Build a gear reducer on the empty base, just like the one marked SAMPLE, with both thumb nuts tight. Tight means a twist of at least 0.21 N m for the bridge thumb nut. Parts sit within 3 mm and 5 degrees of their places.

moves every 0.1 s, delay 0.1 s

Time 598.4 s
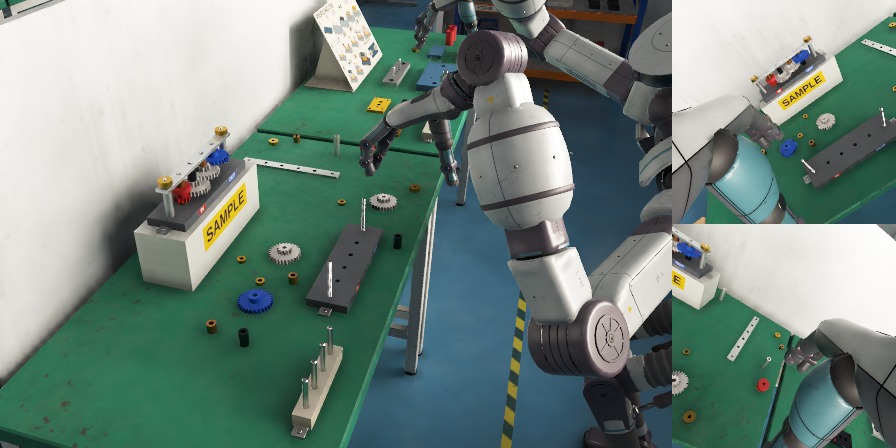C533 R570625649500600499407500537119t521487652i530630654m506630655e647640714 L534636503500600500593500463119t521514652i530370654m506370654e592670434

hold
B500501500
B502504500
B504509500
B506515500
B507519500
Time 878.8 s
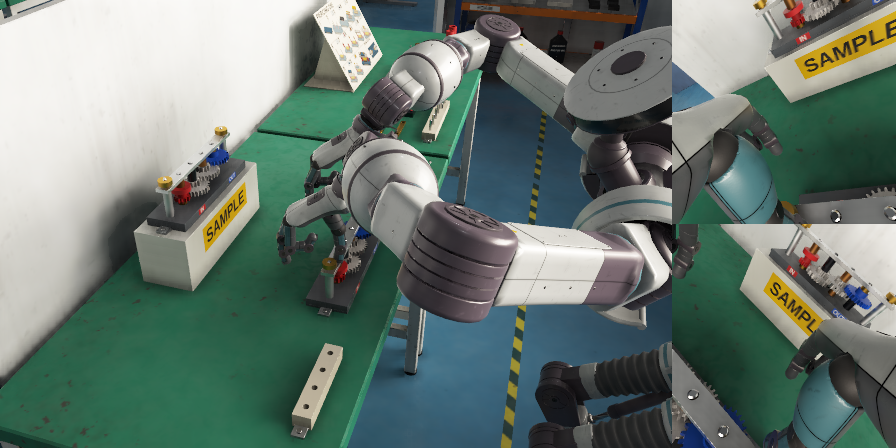C533 R498689572499600500400499497047t518513653i521607654m509554593e601629661 L489691514501600500600499504058t521497653i521393654m509446593e535611403

R504501509t499491499 L503500492t496494500
R506500508t500490499 L502500491t496493500
R507500506t501490500 L500500491t497492500
R507500504t503491500 L498500491t498492500e503507490
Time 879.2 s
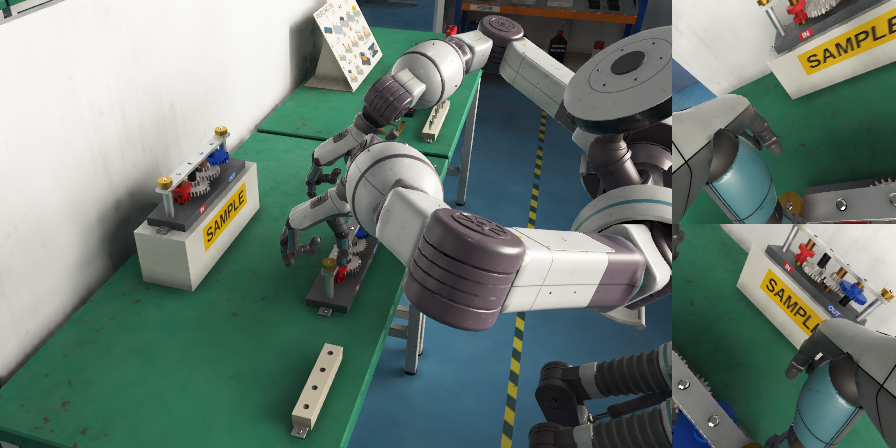C533 R499689575499600500400499496051t516510652i521607654m509554593e603630663 L490691511501600499600499504056t519496653i521393654m509446593e537612401

R508501503t504492500 L497500491t499491500
R508501502t505494500 L496500491
R509500501t506496500 L494500492t500491501
R509500499t506498500 L493499494t502491501
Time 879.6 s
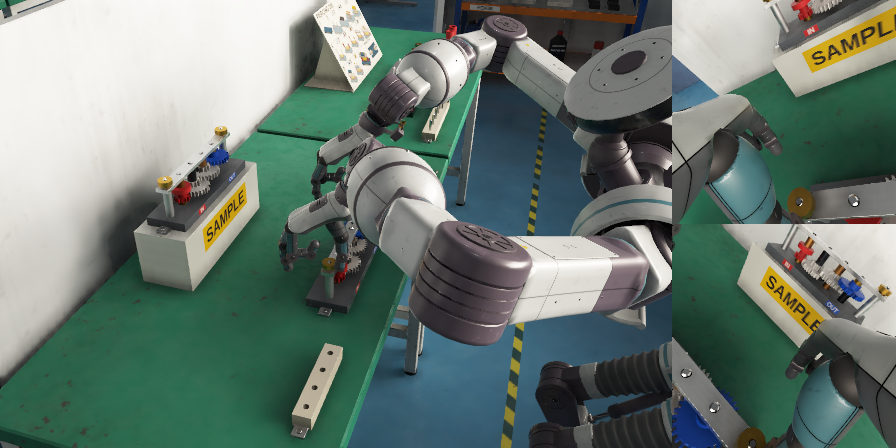C533 R502689577499600500400499496056t518504653i521607654m509554593e607630665 L489691507501600499600499504054t517493653i521393654m509446593e538615397

R508500497t506499500 L492500495
R508500496t506500501 L491500496t504492501
R507500496t507502501 L491500497t505492501
R504500497t507503501 Lt506494500
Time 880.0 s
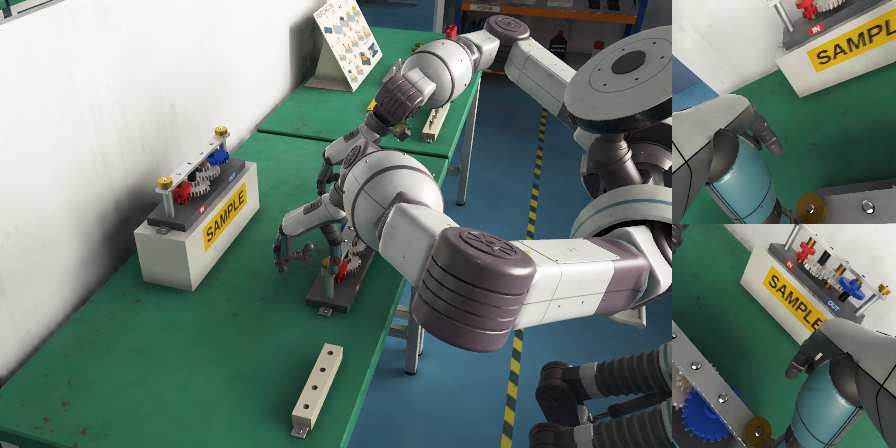C533 R506689576499600500400499496057t520503653i521607654m509554593e608630666 L486691506501600499600499503049t517489653i521393654m509446593e539616395

Rt506504501 Lt507496500
Rt506505500
Rt506506500 Lt507499500
Rt506507500 Lt508500500
Rt506508501 L499500501t508501500
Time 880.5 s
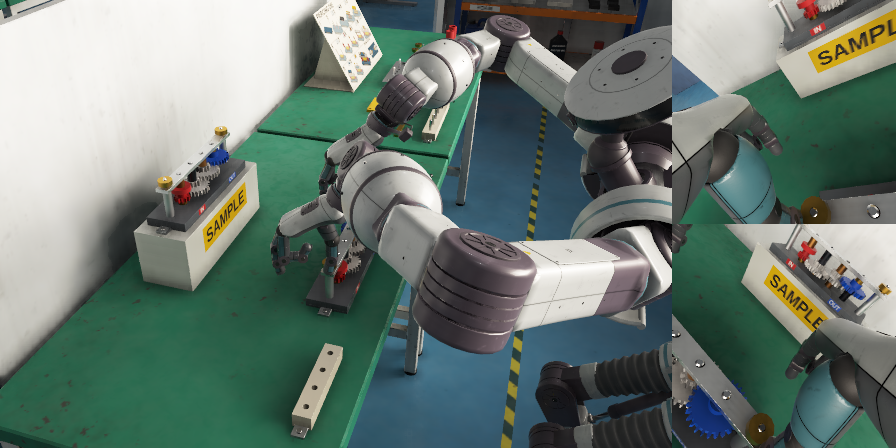C533 R506689576499600500400499496056t521505653i521607654m509554593e608630666 L486691505501600499600499503048t519487653i521393654m509446593e539616395

Lt508502501
R499500498t506509501 Lt509502501
Lt509503501
Rt506510500 Lt509503500
R500500497 L499500502t510504500
R501500496t506511500 L497500502
R502500494e497494496 L496500502t510504500
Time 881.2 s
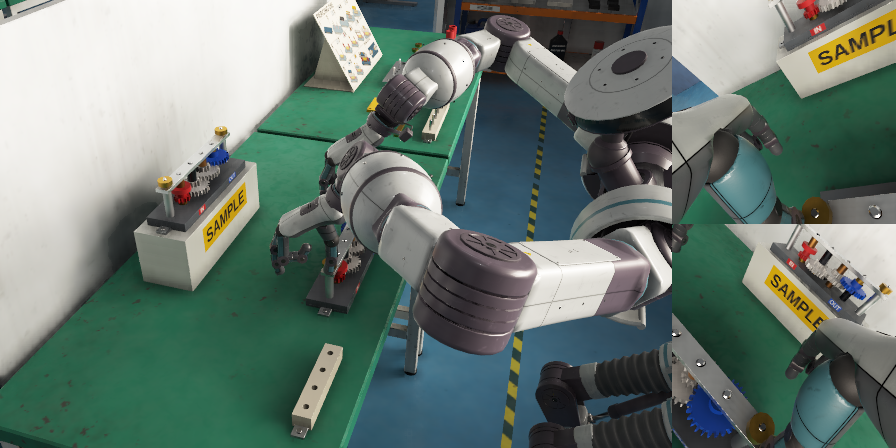C533 R506689576499600500400499495055t520506653i521607654m509554593e608630666 L486691505501600499600499503049t520489653i521393654m509446593e539616395

R502500492t508511501e496495496 L494500503t511503500
R501500490e495495496 L493499504t511502500
R499500490500501500500t509511501e493498496 L493499505
R497500491 L493500507t512498500
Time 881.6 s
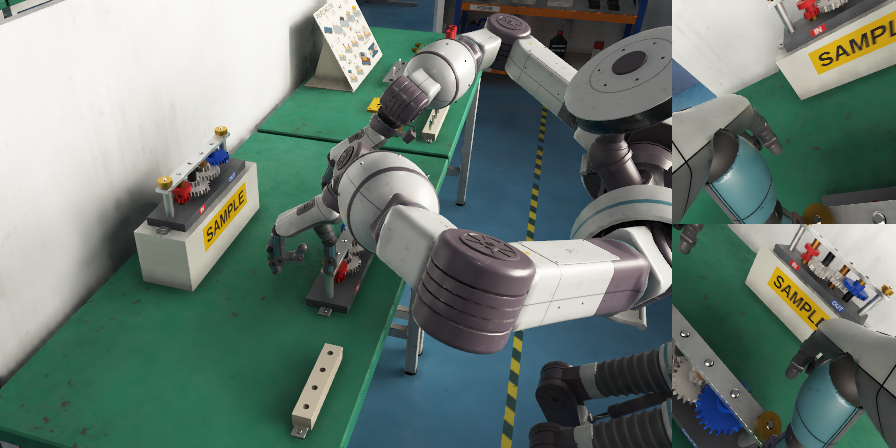C533 R508689573499600500400499495054t520506653i521607654m509554593e608629665 L484691505501600499600499502055t519494653i521393654m509446593e539616396

R496500491t507514500 L493500508
R495500493t503515500 L494500509t513497501
R494501494t500513500 L496500510t513498501
R493501496t497510500 L498500511
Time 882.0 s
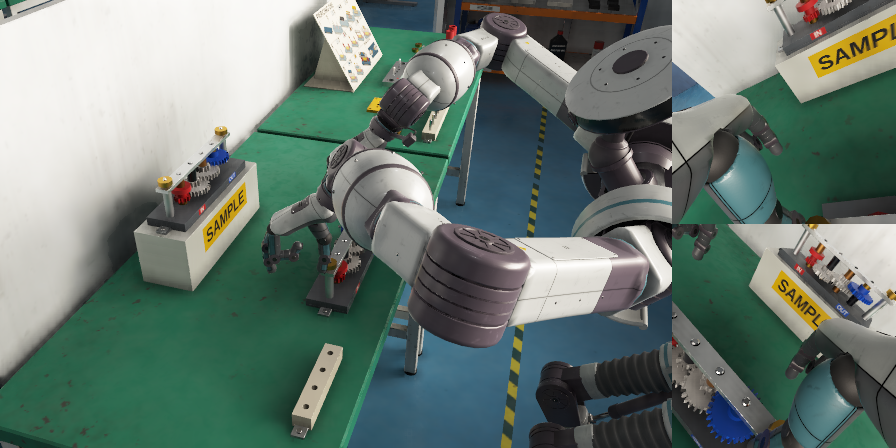C533 R507689569499600500400499496050t529510654i521607654m509554593e605628663 L481691507501600499600499502051t519491653i521393654m509446593e537615398

R492500497t494506499 L500501511
R492500498t493502499 L502501510t506506500
R492500499t492498499 L503500508t502507500
R492500500t493496500 L503500507t499508500
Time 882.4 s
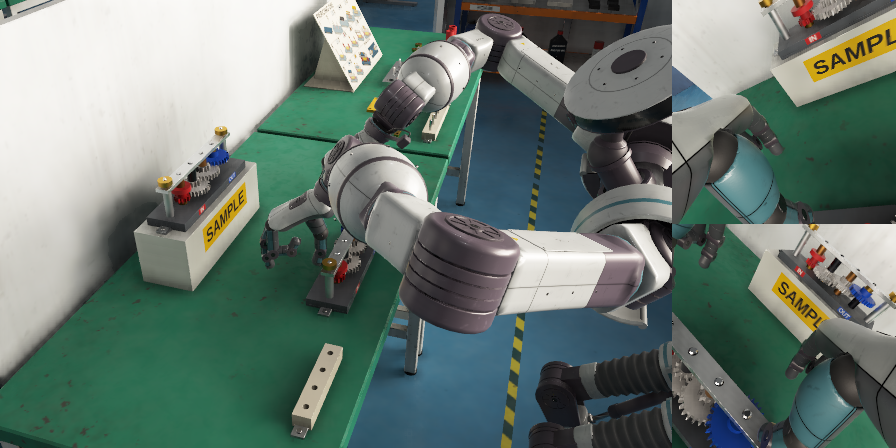C533 R504689568500600500400500496042t527518653i521607654m509554593e602628661 L481691511501600499600499503047t530486654i521393654m509446593e536613401

R491500502t493496500 L504500507t496508500e497500504
R492500504t492496500 L505500507t495509500
R493500506t492496499e499498498 L506500506t493509499
R493500507t492496499 L507500504t492508499
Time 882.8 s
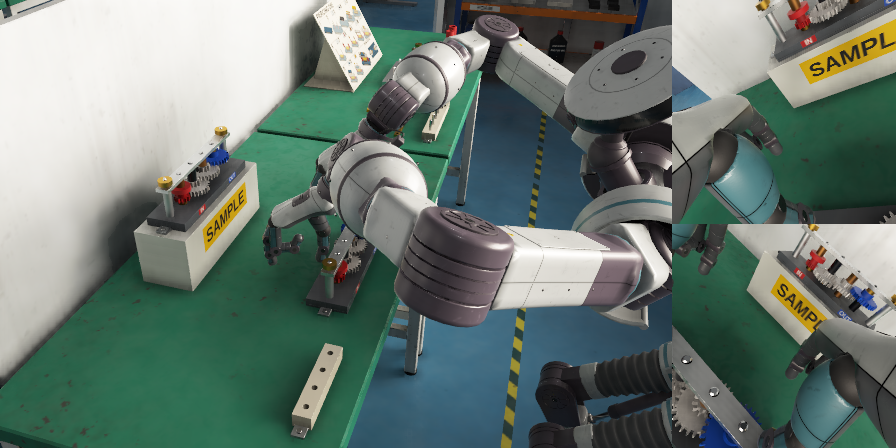C533 R501689567500600500400500497047t525513653i521607654m509554593e600629660 L482691513501600500600499504049t529489654i521393654m509446593e534613404

R494500509t492495499 L508500503t492507499
R497500509t493494500 L509500501t492507499
R499500509t495493500 L509500500t491507499
R500500509t495492500 L508500499
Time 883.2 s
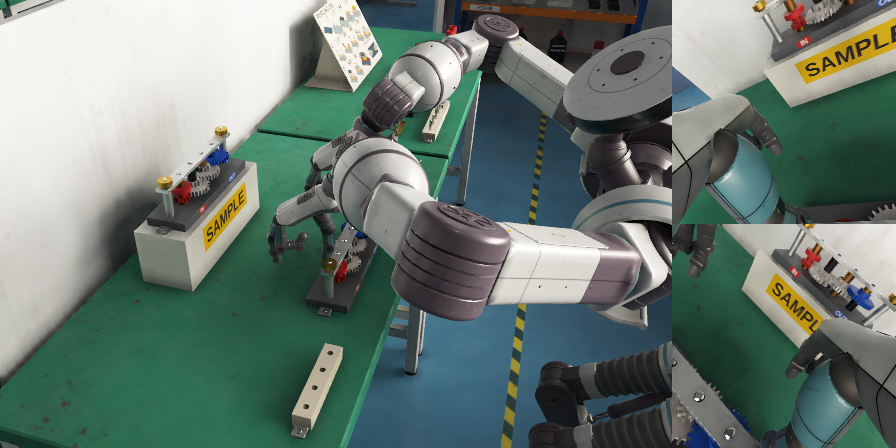C533 R498689570499600500400499497047t522513653i521607654m509554593e600628660 L484691515501600499600499504052t525492653i521393654m509446593e534612405

R502500510t496491499 L508500498t491504499
R504500510t497490499 L507500496t491502499
R506501509 L507500495t492500499
R507500507t499488499 L506499494t492498499
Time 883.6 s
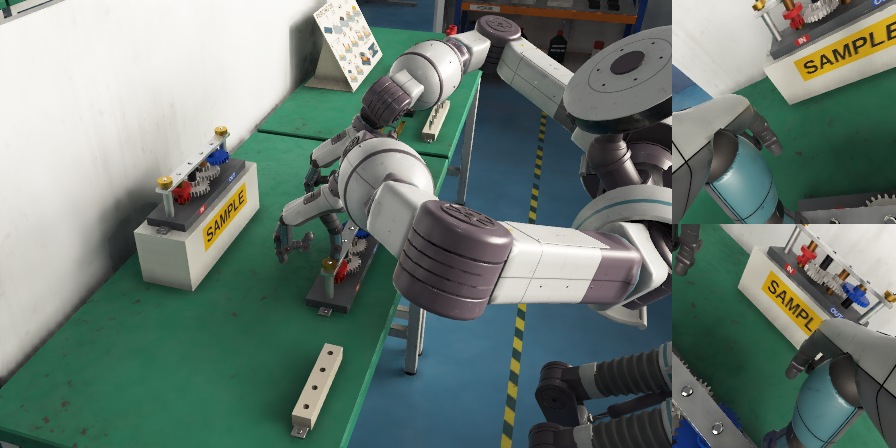C533 R498689574499600500400499497047t519513653i521607654m509554593e603630662 L487691515501600500600499505058t522497653i521393654m509446593e535612404

R508500505t501489500 L505499493500501500500t493496499
R509500504t503490500 L504500492t495495499
R510500502t504492500 L503500492t496494500
R510500501t505495500 L502500492t496494500
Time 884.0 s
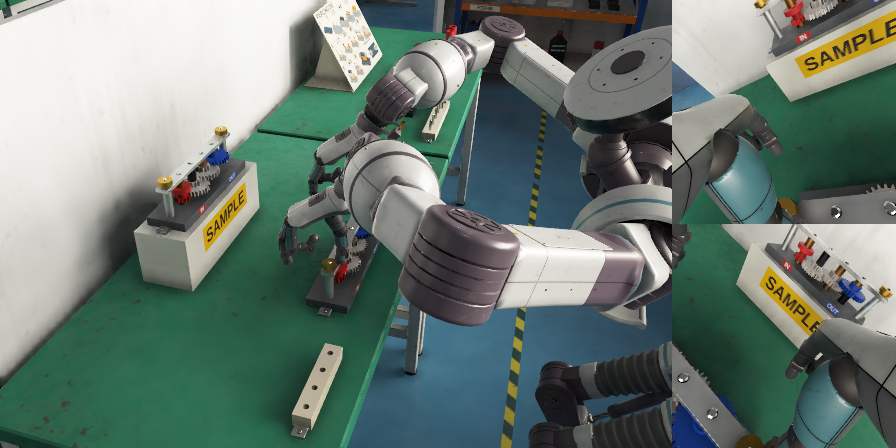C533 R501689577499600500400499496056t517505653i521607654m509554593e606630664 L490691513501600500600499504057t519496652i521393654m509446593e536612401

R509500499t506497500e505497502 L500500492t497494500
R508501497t506500500e504495501 L499500491t498493500
R507500496t505502500 L498500491t499493501
R507500495t505504501 L497500492t500492501
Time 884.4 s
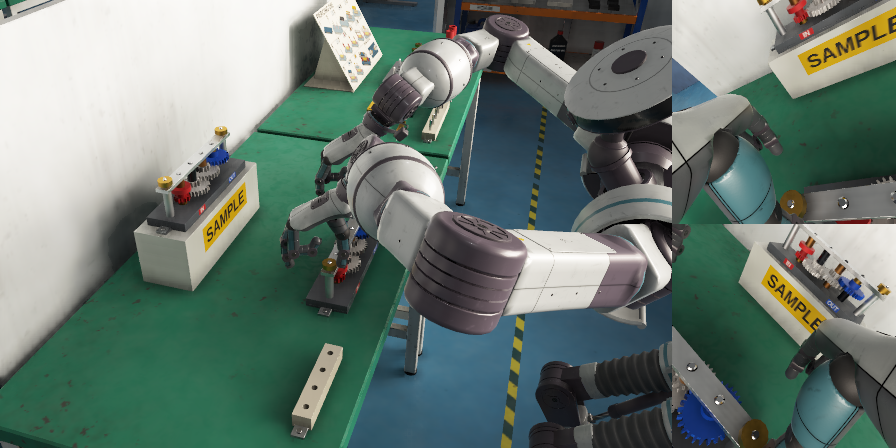C533 R505689576499600500400499496059t520501652i521607654m509554593e608629665 L490691510501600500600499504055t518495652i521393654m509446593e538613398

R505500494t504505501 L495500493t501492501
R504500493t504506501 L494500494t502492501
R503500491t504506501 L494500494
R502500490t504507501 L493500494t503492500
